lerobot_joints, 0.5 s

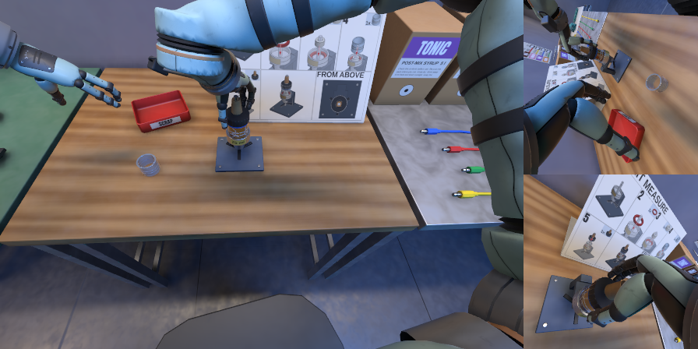R joints 125 39 -103 100 -126 105 -86, 516 -66 146, 0 1 -100, 72 -69 -1, 62, tips 13 2 104, 18 76 106, 3 76 106. L joints 68 52 -24 81 -120 108 77, 585 210 164, 33 -2 -94, 16 99 4, 81, tips 13 10 103, 18 -89 104, 3 -90 105. Torso joints 221. Base. Camera 149 -18 454, 55 -17 -82, -24 -97 4
{"right_j1.pos": 125.3, "right_j2.pos": 39.0, "right_j3.pos": -103.3, "right_j4.pos": 100.1, "right_j5.pos": -126.4, "right_j6.pos": 105.2, "right_j7.pos": -86.4, "right_grip.pos": 77, "right_thumb_x.pos": 12.8, "right_thumb_y.pos": 1.7, "right_thumb_z.pos": 104.5, "right_index_x.pos": 18.0, "right_index_y.pos": 76.5, "right_index_z.pos": 105.6, "right_middle_x.pos": 3.2, "right_middle_y.pos": 76.3, "right_middle_z.pos": 105.6, "left_j1.pos": 68.5, "left_j2.pos": 51.8, "left_j3.pos": -24.2, "left_j4.pos": 80.8, "left_j5.pos": -120.3, "left_j6.pos": 108.2, "left_j7.pos": 76.7, "left_grip.pos": 100, "left_thumb_x.pos": 12.7, "left_thumb_y.pos": 10.3, "left_thumb_z.pos": 103.3, "left_index_x.pos": 17.8, "left_index_y.pos": -89.0, "left_index_z.pos": 104.3, "left_middle_x.pos": 3.4, "left_middle_y.pos": -89.5, "left_middle_z.pos": 105.2, "t1.pos": 221.4, "forward.pos": 0.0, "left.pos": 0.0, "turn_left.pos": 0.0}

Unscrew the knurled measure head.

{"right_j1.pos": 122.9, "right_j2.pos": 23.0, "right_j3.pos": -109.9, "right_j4.pos": 64.8, "right_j5.pos": -111.9, "right_j6.pos": 137.3, "right_j7.pos": -66.7, "right_grip.pos": 77, "right_thumb_x.pos": 12.8, "right_thumb_y.pos": 1.2, "right_thumb_z.pos": 104.5, "right_index_x.pos": 18.1, "right_index_y.pos": 77.1, "right_index_z.pos": 105.5, "right_middle_x.pos": 3.1, "right_middle_y.pos": 76.0, "right_middle_z.pos": 105.6, "left_j1.pos": 68.1, "left_j2.pos": 51.5, "left_j3.pos": -24.3, "left_j4.pos": 80.7, "left_j5.pos": -120.4, "left_j6.pos": 107.9, "left_j7.pos": 76.6, "left_grip.pos": 100, "left_thumb_x.pos": 12.7, "left_thumb_y.pos": 10.2, "left_thumb_z.pos": 103.3, "left_index_x.pos": 17.8, "left_index_y.pos": -89.0, "left_index_z.pos": 104.3, "left_middle_x.pos": 3.4, "left_middle_y.pos": -89.4, "left_middle_z.pos": 105.3, "t1.pos": 224.3, "forward.pos": -0.1, "left.pos": -0.1, "turn_left.pos": 0.0}
